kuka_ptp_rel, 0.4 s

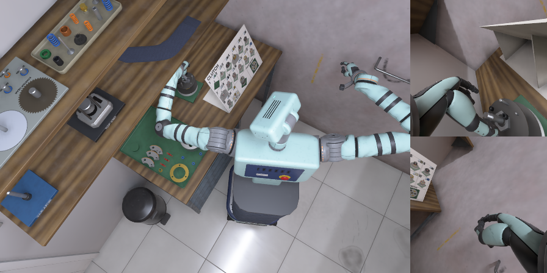R joints 47 109 -29 132 88 -59 71, 440 -316 1163, 26 2 -97, 96 9 26, 0, tips 28 65 80, 24 92 102, 4 34 54. L joints 15 69 5 96 92 -77 16, 495 481 1014, 10 5 -99, -97 22 -8, 50, tips 12 3 104, 14 -82 105, 5 -36 68. Torso joints 288. Base. Camera -359 153 2351, 33 12 -93, 12 -99 -8

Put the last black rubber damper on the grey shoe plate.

L: GRIP(80.6)
L: SET_thumb({thumb_x -0.1, thumb_y 4.8, thumb_z -1.0})
L: SET_index({index_x 3.2, index_y -3.6, index_z -0.9})
L: SET_middle({middle_x 0.2, middle_y -42.2, middle_z 24.2})
